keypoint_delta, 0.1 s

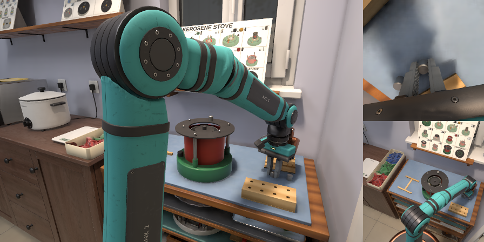R 326 422 660, 0 100 0, -62 0 79, 17. Camera 449, -1 31 95, 100 3 0

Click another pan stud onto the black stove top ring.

R500489500495500507506501493
